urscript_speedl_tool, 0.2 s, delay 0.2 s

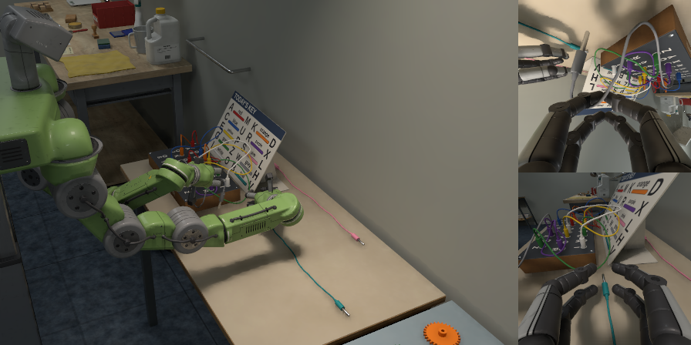R 7 976 1580, -32 37 87, 94 0 35, 20, tips 18 -18 147, 18 18 147, -18 19 147, -18 -18 147. L -129 878 1549, 37 45 81, -91 0 42, 0, tips 18 4 144, 18 -8 144, -18 -5 149, -18 7 149. Base. Camera 1051, 0 49 87, 100 -1 0

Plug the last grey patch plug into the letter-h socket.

speedl(in_tool([0.000, 0.000, 0.000, 0.00, 0.00, 0.00]), a=5) # right
rq_move(214) # right
set_thumb([0.000, 0.000, 0.000]) # right
set_index([0.000, 0.000, 0.000]) # right
set_middle([0.000, 0.000, 0.000]) # right
set_ring([0.000, 0.000, 0.000]) # right
speedl(in_tool([0.102, 0.001, 0.045, -0.04, -0.05, -0.02]), a=5) # left
rq_move(255) # left
set_thumb([0.000, 0.000, 0.000]) # left
set_index([0.000, 0.000, 0.000]) # left
set_middle([0.000, 0.000, 0.000]) # left
set_ring([0.000, 0.000, 0.000]) # left
set_base([0.000, 0.000, 0.00])
